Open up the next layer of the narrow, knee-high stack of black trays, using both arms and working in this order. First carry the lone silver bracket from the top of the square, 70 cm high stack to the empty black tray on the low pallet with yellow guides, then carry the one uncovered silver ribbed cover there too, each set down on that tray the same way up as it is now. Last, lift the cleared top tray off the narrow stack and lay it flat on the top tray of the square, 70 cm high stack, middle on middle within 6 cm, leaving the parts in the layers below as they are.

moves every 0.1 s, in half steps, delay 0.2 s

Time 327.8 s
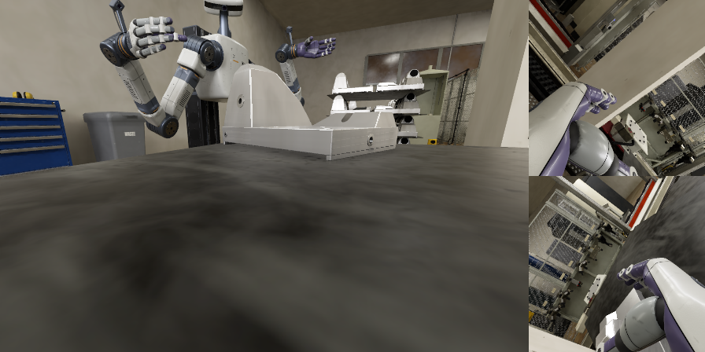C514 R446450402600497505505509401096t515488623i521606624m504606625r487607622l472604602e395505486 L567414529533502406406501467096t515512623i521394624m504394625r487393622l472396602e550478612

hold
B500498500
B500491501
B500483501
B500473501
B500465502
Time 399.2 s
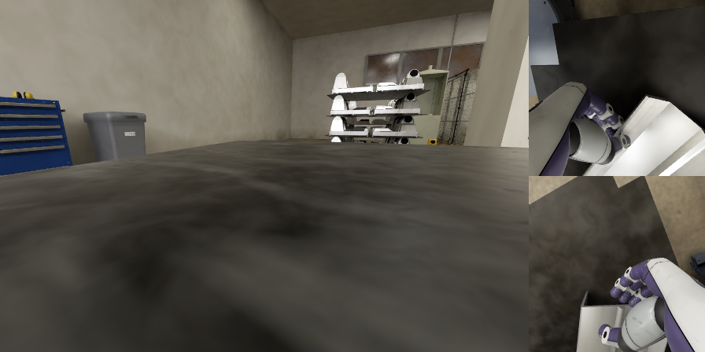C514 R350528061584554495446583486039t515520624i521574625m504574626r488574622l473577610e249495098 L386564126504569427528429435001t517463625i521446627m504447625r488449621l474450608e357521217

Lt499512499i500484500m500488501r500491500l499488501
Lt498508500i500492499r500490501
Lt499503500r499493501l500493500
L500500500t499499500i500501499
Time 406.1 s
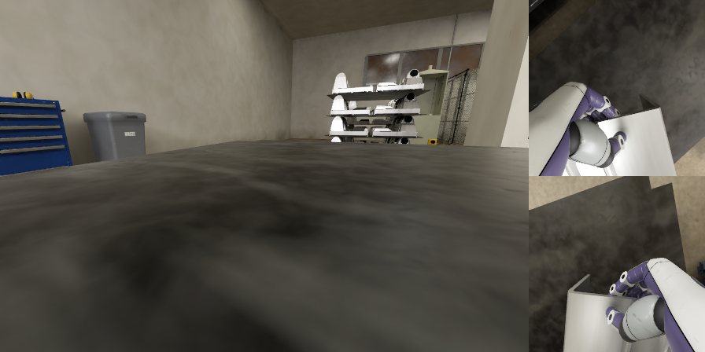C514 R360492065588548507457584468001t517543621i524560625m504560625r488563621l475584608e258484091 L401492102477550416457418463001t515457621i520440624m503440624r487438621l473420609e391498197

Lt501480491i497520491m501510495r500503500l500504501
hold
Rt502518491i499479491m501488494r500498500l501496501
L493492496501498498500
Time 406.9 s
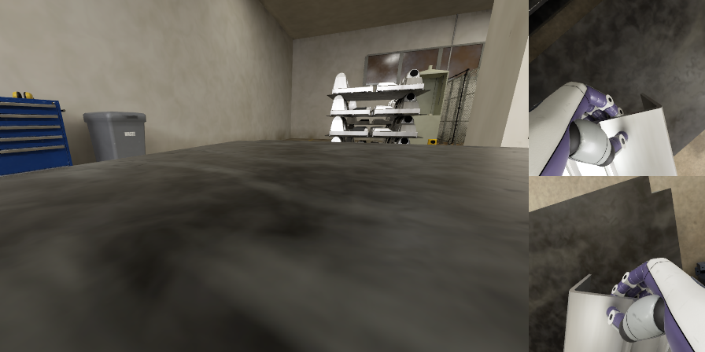C514 R359487065588548508457584468001t516544621i521560624m505560625r488563621l475584609e258482089 L399487102478550416458418462001t517457621i524440624m504441624r488438622l475420609e392495195

Lt500481490i496521490m500510494l500503500 B491517506
Ri499479490r500496499 B490521507
B488524509
Lt503481492i502521491l501503500 B485527510
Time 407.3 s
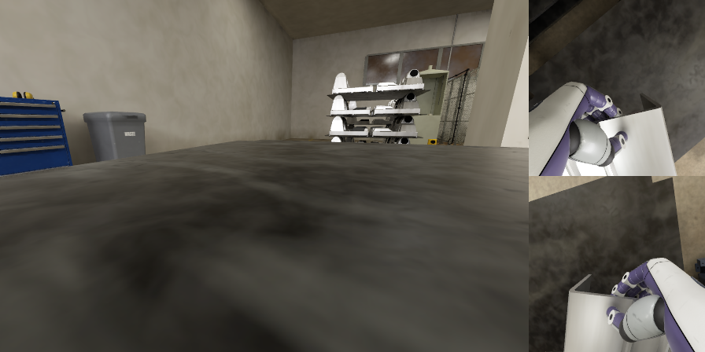C514 R364487072587548509458584467001t516544621i521560624m505560625r488563622l475583608e262482094 L404487111480550416459418461001t515457621i520440624m504441624r487439622l474420609e395495202

R505490510 B484531511
B483536512
Rt503516493i500478490m500487493l501497501 B482539514
B481542515
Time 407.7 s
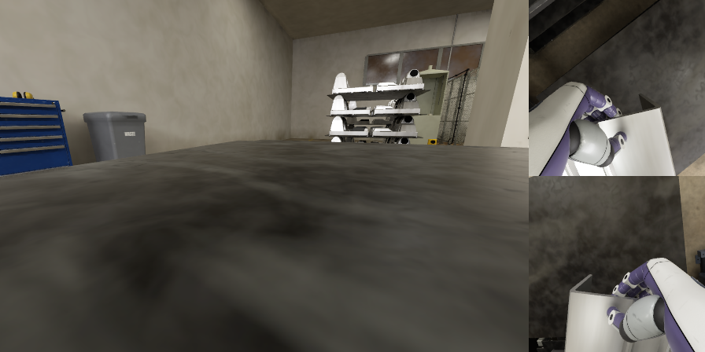C514 R374487087587547512459584466001t516544621i520560624m505560625r488562622l475583609e271482106 L413487127483550415460418460001t515457621i522440624m503441624r488439622l474421608e400495217

B479545516
Rt502516493l501498500 B478548517
Lt501482491i497522490m501511494r500502500l500503501 B478552518
B478554518
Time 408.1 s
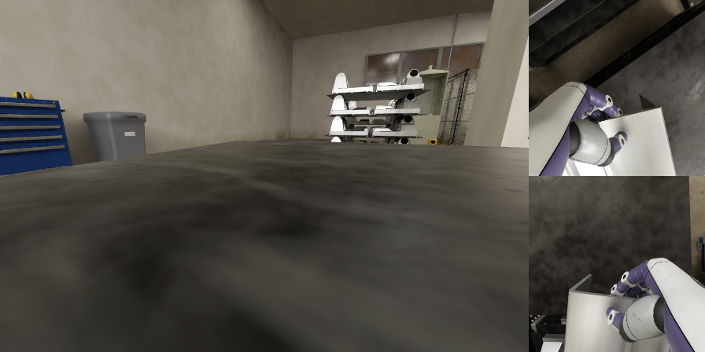C514 R389487110587548516460584464001t516544621i522560624m504559625r488562622l475583609e285482123 L426487151487550414462417458001t516457621i523440624m503441624r488439622l474421608e409495240

B477557519
Lr500503499l501502500 B477561520
B478563521
B478565522
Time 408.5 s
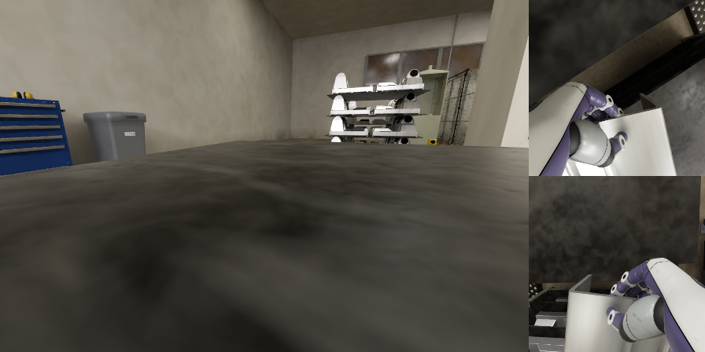C514 R407487139586547521462584462001t516544621i522560624m504559625r488562622l475583609e302482146 L441487182491550414465417456001t516458621i523441624m504441624r488439622l474421609e419495269

Rt502515494i498478489l501498500 B478567522
B479569522
B480571523
B480573524
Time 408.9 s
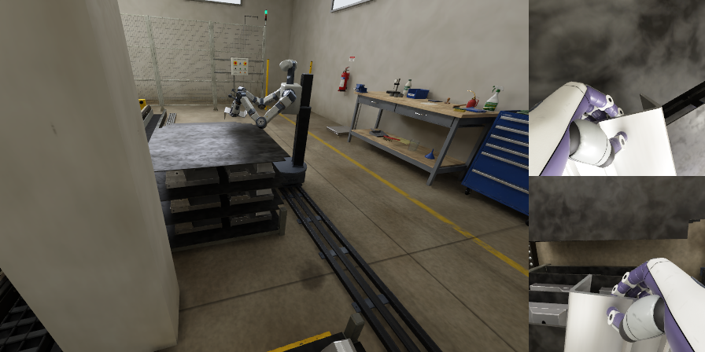C528 R414621854454547425499584554001t516544621i519560624m504559624r488562622l475583609e493616925 L421621799445550567494417556001t516458621i524441624m504441624r488440622l475421609e498630755

L501494504t501482492i496522489r500502500 B481572523
B483573523
B484574523
B486573523
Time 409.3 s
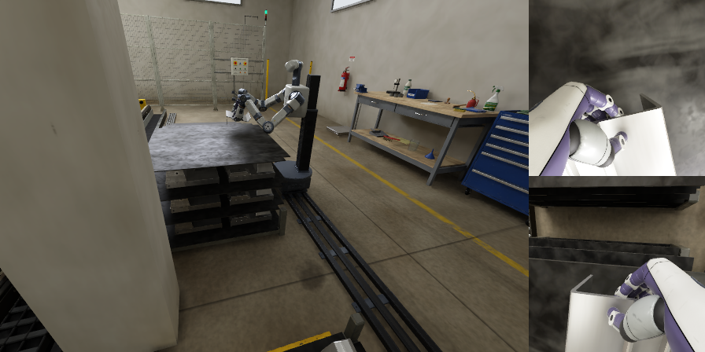C528 R423621811460547422496584553001t515543621i517560624m504559624r488562622l475582609e497616888 L433621757440550563490417555001t516458621i524441624m504441624r488439622l475421609e513630718

B487575524
B488573523
Lt500483493i496523489r500503499 B490572523
B491572523
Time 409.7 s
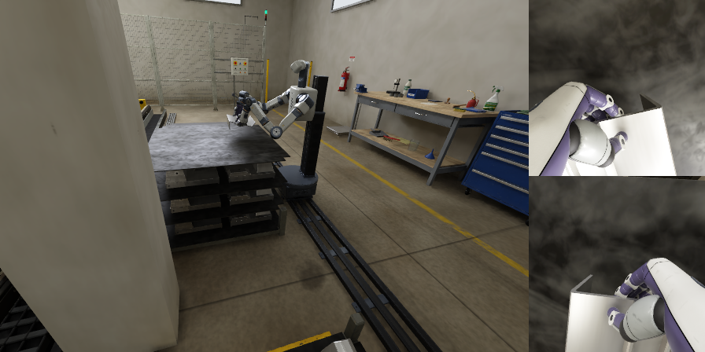C528 R432621768465547419492584553001t515543621i517560624m504559624r488562622l475582609e500616850 L446621715436550559486417554001t516458621i524441624m504441624r488439622l475421609e529630682

B492571522
B494569521
B495567521
B496564520
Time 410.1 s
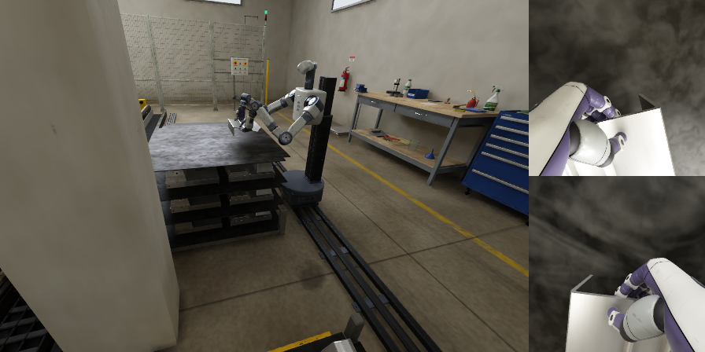C528 R441621727471548417488584552001t515543621i517560624m504559624r488562622l475582609e505616814 L460621675432550554482417553001t515458621i520441624m503441624r488440622l474421609e545630648

B498562520
B499560519
B499557518
Rt505515493i503477489m501487492r500498500l500498500 B500554517
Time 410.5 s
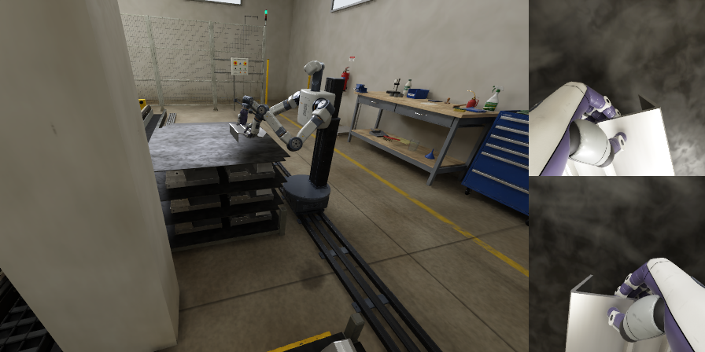C528 R451621691476548415485584552001t515543621i517560624m504559624r488562622l475582609e509616780 L472621640429550550479417552001t515458621i520441624m503441624r488440622l474421609e559630618

B501549516
B502546515
B502543513
Lt503484493i500523489m501512493r500502500 B502540512
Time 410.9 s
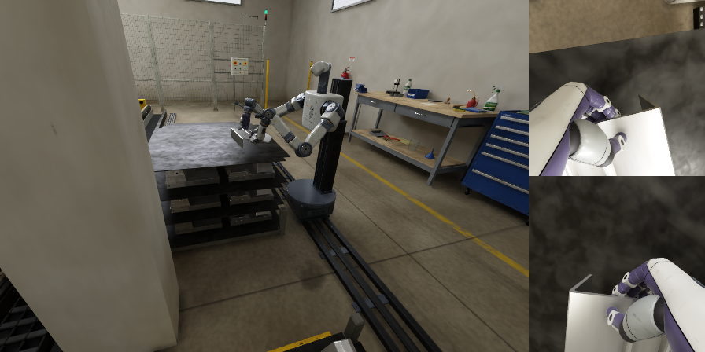C528 R459621661481548414482584551001t516543621i521560624m505559624r488562622l475582608e512616752 L482621611426550546476417551001t515458621i520441624m503441624r488440622l474421609e571630593

B502535511
B502531511
B502527509
B502524508
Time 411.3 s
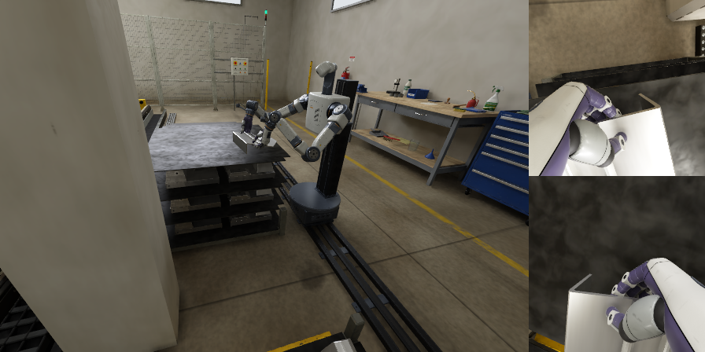C528 R465621639484548414481584550001t517543621i521559624m505559624r488562622l475582608e515616732 L490621590425550543474417550001t515458621i521441624m503441623r488440623l474421609e580630574

B502519506
B502515505
B501511503
B500506502
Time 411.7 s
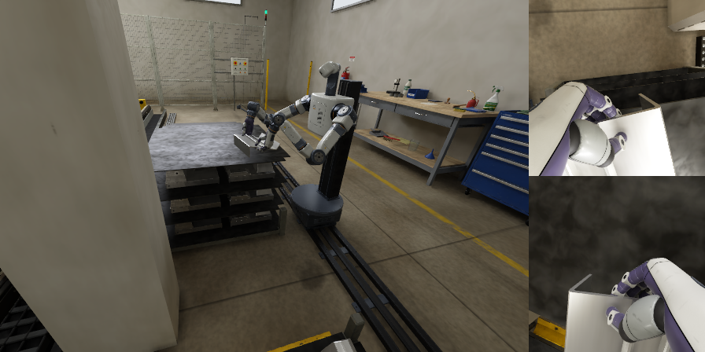C528 R468621627486548413479584550001t517543621i521559624m505559624r488562622l475582608e517616719 L495621578424549542473417550001t515458621i521441624m503441623r488440623l474421609e586630563

Rt502515494i499478490l501498500 B500502501
B501503501
B501506502
Ri503477489 B501511503
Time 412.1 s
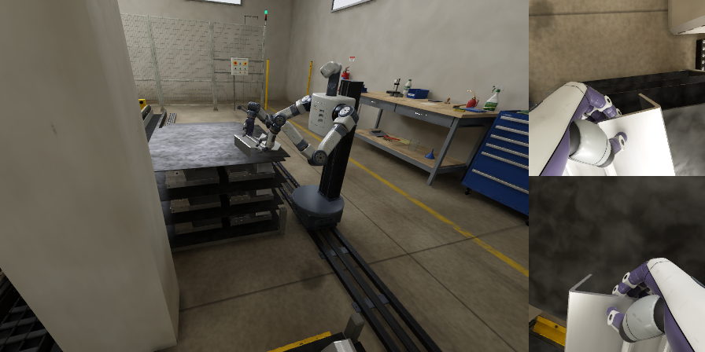C528 R469621624486547413479584549001t516543621i518560624m505559624r488561622l475582608e518616715 L496621575424550541473417550001t515458621i521441624m503441623r488440623l474421609e588630560

B502515505
B502520506
B502524508
B504528509
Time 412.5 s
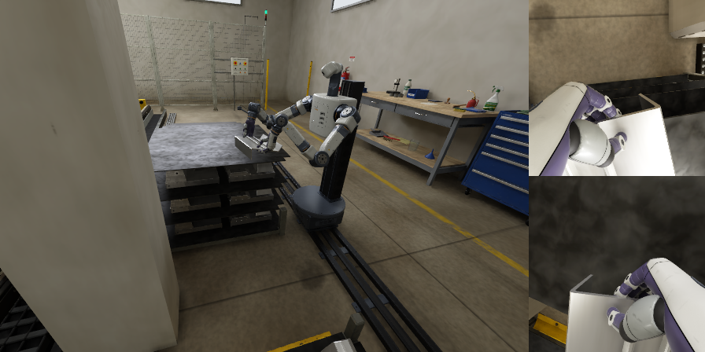C528 R471621617487547413479584549001t515543621i517559624m505559624r488561622l475581608e518616710 L499621569423550540472417549001t515458621i521441624m503441623r488440623l474421609e590630556

B505531510
B505535511
B505539512
B506543513
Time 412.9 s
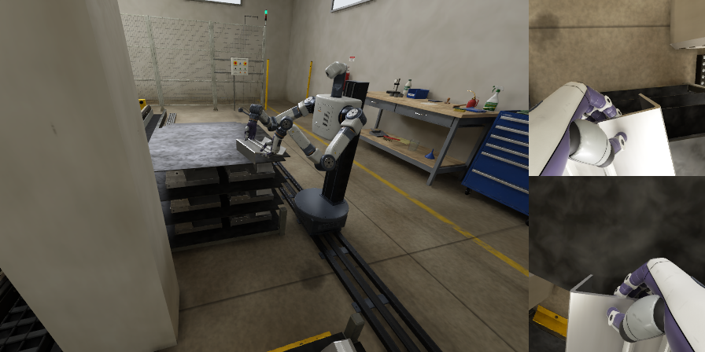C528 R476621601489547413477584549001t515543621i517559624m505559624r488561622l475581608e521616696 L505621553422550538471417548001t515458621i521441624m503441623r488440623l474421609e596630543

B508546515
B509550516
B510552516
B511555517
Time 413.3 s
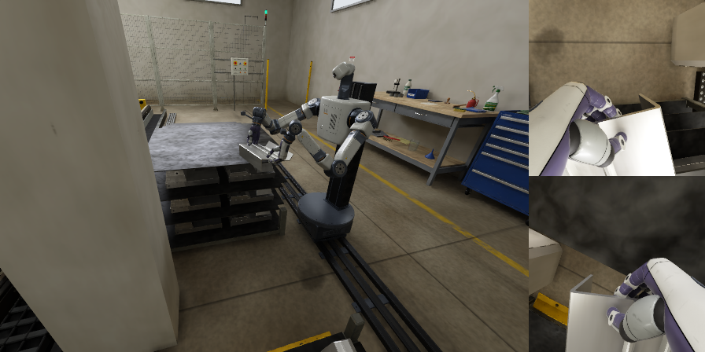C528 R484621576493547412475585547001t515543621i517559624m505559624r488561622l475581608e524616674 L515621530421550535469417547001t515458621i521441624m503441623r488440623l474421609e606630524

B512558519
B514561520
B516563520
B517565520
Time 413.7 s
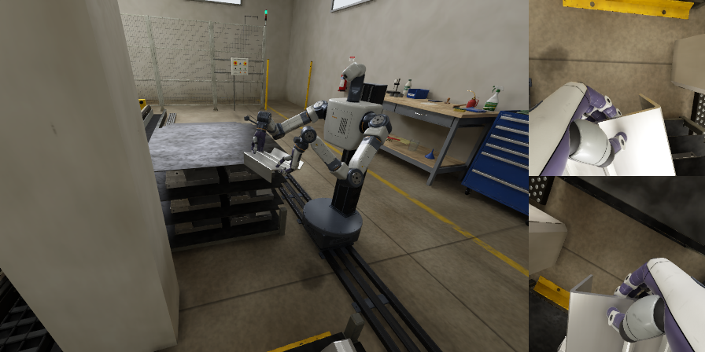C528 R494621544498547412473584546001t515543621i517559624m505559624r488561622l475581608e530616645 L528621499419550530467417545001t515458621i521441624m503441623r488440623l474421609e619630500

B518567521
B520567522
B522569523
B523569522
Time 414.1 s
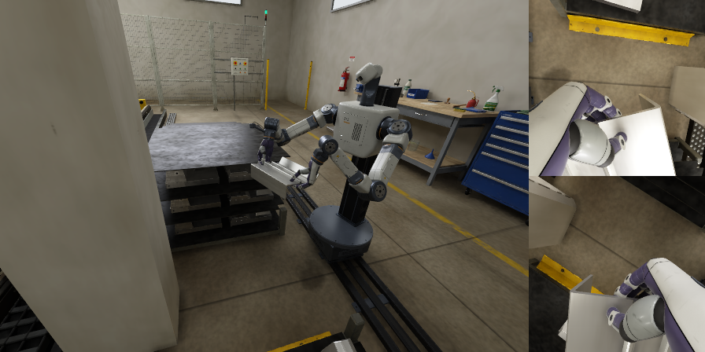C528 R507621506503547412470584544001t515543621i517559624m505559624r488561622l475581608e536616610 L543621464417550525464417543001t515458621i521441624m503441623r488440623l474421609e634630471

B524570522
Lt502483493l500501500 B525571523
B528571523
B530570523
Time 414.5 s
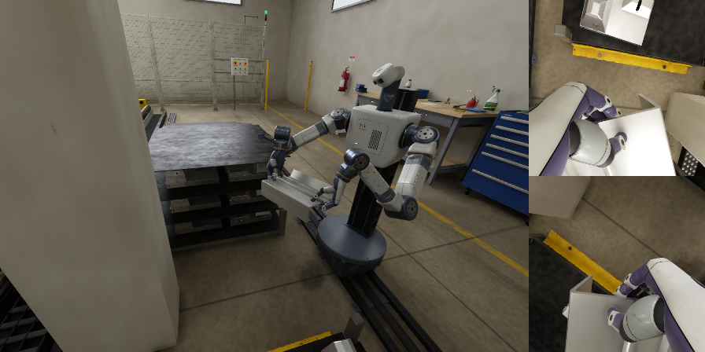C528 R522621465509547412467584542001t515543621i517559624m505559624r488561622l475581608e544616571 L561621426416550520461417541001t515458621i521441624m503441623r488440623l474421609e651630439

B529570523
B530569523
B532567523
B532565523
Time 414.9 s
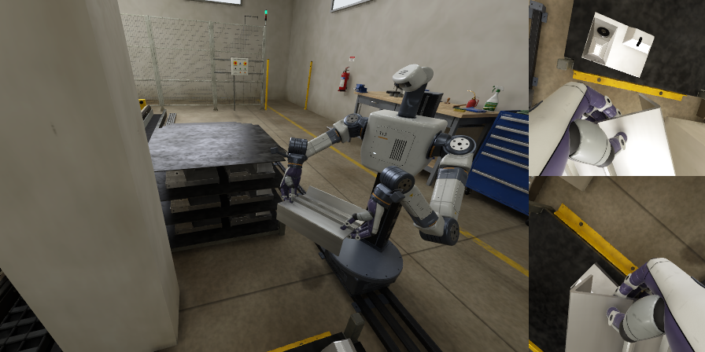C528 R538621424515547413464584540001t515543621i517559624m505559624r488561622l475581608e552616531 L579622387414550514458417538001t515458621i521441624m503441623r488440623l474421609e669630407

B533564522
B534562521
B534560521
B533559521
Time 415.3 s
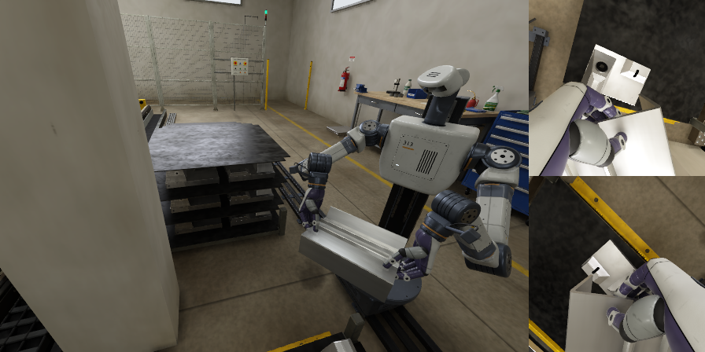C528 R553621384521547415462584537001t515543621i517559624m505559624r488561622l475581608e561616492 L597621350414550508456417535001t515458621i521441624m503441623r488440623l474421609e686630376

B532555520
B533553519
B532550518
B532547518
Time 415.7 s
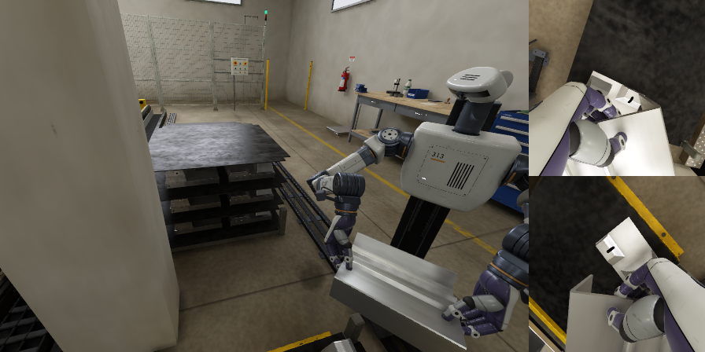C528 R569621349526547416459584535001t515543621i517559624m505559624r488561622l475581608e570616457 L614621318413550503454417532001t515458621i521441624m503441623r488440623l474421609e701630349

B530543517
B528541516
B526537514
B526534513
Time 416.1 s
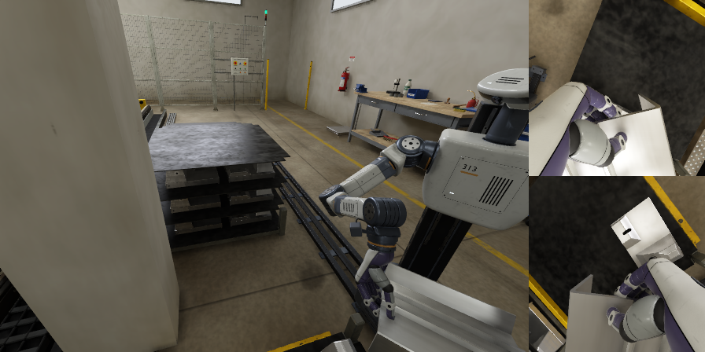C528 R581621320531547418458584533001t515543621i517559624m505559624r488561622l475581608e577616426 L629622291413550498452417530001t515458621i521441624m503441623r488440623l474421609e715630325

B524531512
B521528511
B519525510
B515518508
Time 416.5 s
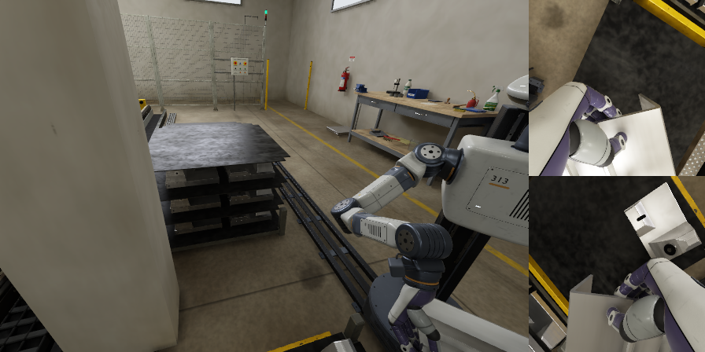C528 R591621298534547419456584531001t515543621i517559624m505559624r488561622l475581608e583616404 L639622271413550495451417528001t515458621i521441624m503441623r488440623l474421609e724630308

B507508507
B500501506
B498499505
Rt504516493i502478490m500487493r499498500l500499500
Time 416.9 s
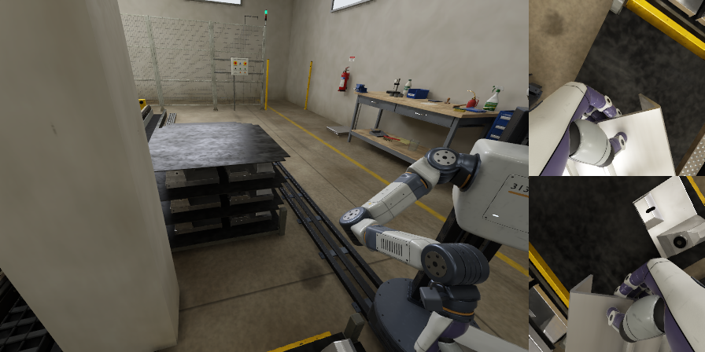C528 R596622287536548420456584530001t515543621i517559624m505559624r488561622l475581608e587616391 L646622261414550493450417526001t515458621i521441624m503441623r488440623l474421609e730630299

B501500502
Ri500480491m500488493
Rt500517493i494487494m500489494l501497501
hold
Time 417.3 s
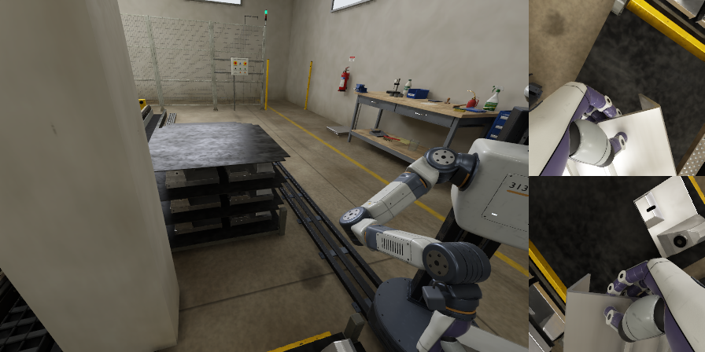C528 R598621287537547420455585529001t520542621i528558624m504558624r487561622l475582608e587616390 L646622262414550492450417526002t515458621i521441624m503441623r488440623l474421609e731630300

Rt500516493i497482492r500498500l502497500
Rl503499500
hold
Ri497481491r500496499l503498500
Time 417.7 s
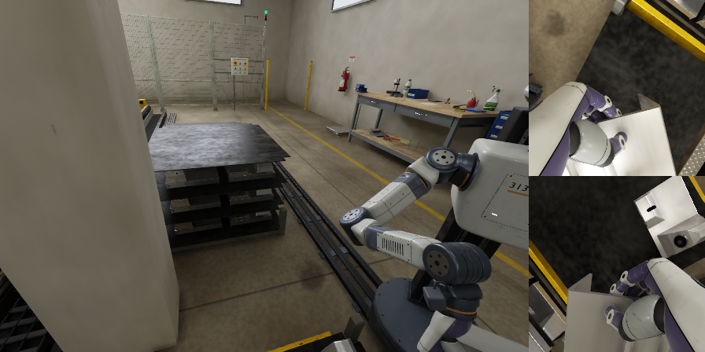C528 R598621287537547420455584529001t518544621i524560624m504559624r487561623l474582608e587616390 L647621262414550492450417526001t515458621i521441624m503442623r488440623l474422609e731630300

Rl503499500
hold
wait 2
R508496500 L495498506
R508506500t499515493l503499500e502512493 L495506506e493510498
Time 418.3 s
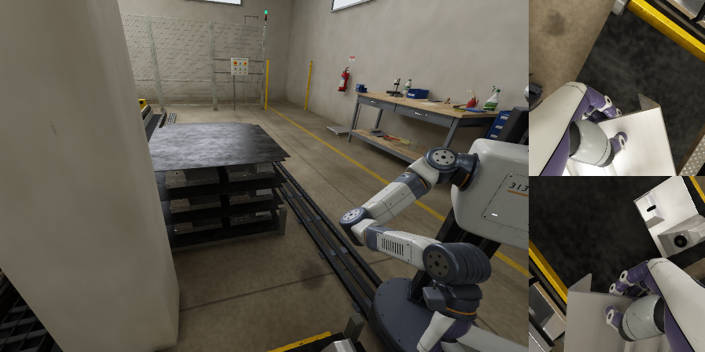C528 R598621287537547420455585529001t518543621i525560624m504559624r487561623l475584608e587616390 L647621262414550492450417526001t515458621i521441624m503442623r488440623l474422609e731630300

R508516498e502522491 L495516504e493520496
R508522498e502530491 L497524503e491528497
R508528498e502534491 L497530503e493532498
R508536500e500540494 L497538505e494540500
